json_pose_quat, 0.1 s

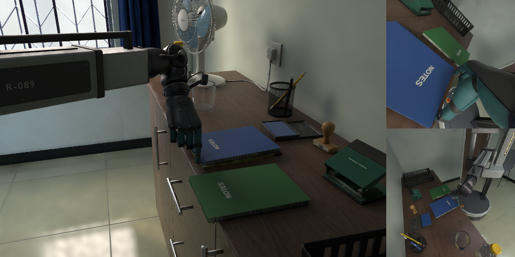R 556 -220 18, 1 2 -100, -67 -75 -2, 65, tips 14 -10 122, 16 103 119, 6 36 87, -9 31 78, -19 32 71. Camera -78 -599 404, 79 46 -41, 50 -87 -1
{"arm": {"position": [0.556, -0.220, 0.018], "rotation": [0.010, -0.934, 0.356, -0.003], "gripper": 0.065, "thumb": [0.014, -0.010, 0.122], "index": [0.016, 0.103, 0.119], "middle": [0.006, 0.036, 0.087], "ring": [-0.009, 0.031, 0.078], "little": [-0.019, 0.032, 0.071]}}

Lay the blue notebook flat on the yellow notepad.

{"arm": {"position": [0.556, -0.219, 0.021], "rotation": [0.009, -0.935, 0.356, -0.005], "thumb": [0.015, -0.010, 0.122], "index": [0.015, 0.104, 0.119], "little": [-0.018, 0.032, 0.071]}}
